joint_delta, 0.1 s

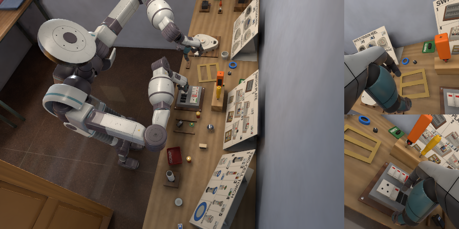R joints 105 11 -87 115 50 -101 99, 557 191 105, -14 0 -99, 99 -1 -14, 40, tips 21 18 153, 21 101 156, 9 54 93. L joints 149 70 -116 128 63 -86 90, 637 349 254, 0 0 -100, -85 -53 0, 41, tips 21 -16 153, 21 -101 154, 9 -54 92. Torso joints 430. Base. Camera 845 -699 1335, -21 48 -85, 97 20 -13

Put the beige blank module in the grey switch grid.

R540560488516528541477502t500498500i500500499m500500500 L499498499499500500501501t500500500i500499500m500500500 B500500500
